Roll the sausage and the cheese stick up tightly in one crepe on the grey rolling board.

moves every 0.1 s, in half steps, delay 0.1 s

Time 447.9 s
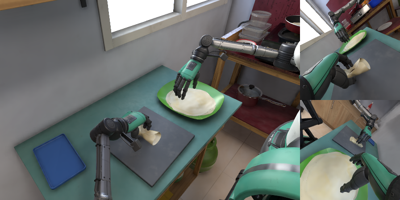C540 R546631422500600500432500426088t514496625i521599626m504599626r487599622l473597606e639586419 L495642371520594528445534424032t515476624i524429626m506429626r490460566l478461559e489605261

L499504499
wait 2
Lt500502501
Lm501501500
Lt500503501
L501502499499498499500
L501500499499496499500m500501499
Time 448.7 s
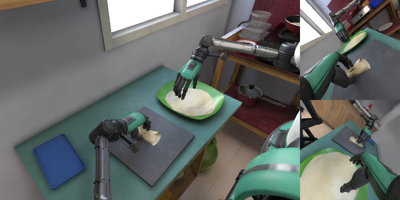C540 R546631422500600500432500426088t514496625i521599626m504599626r487599622l473597606e639586419 L494642371520594528445535424029t515474624i524430626m507430626r490460566l478461559e489605260

L501498499500496500500i500501500
L500498497500494500500
L500498497499494501500t500502500
L501498499499494501500m500500501
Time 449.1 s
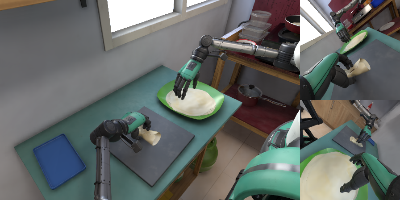C540 R546631422500600500432500426088t514496625i521599626m504599626r487599622l473597606e639587419 L495642371520594528448535422030t515476625i524431625m507431625r490460566l478461559e489605259

L503498500500494500500t500499500i500501500m500501501
L503502500499496501500t500495499i500502500m500501500r500500499e496492496
L503504500r500500498l501500498
L501504501t500498500m500501500r500500501l501500500
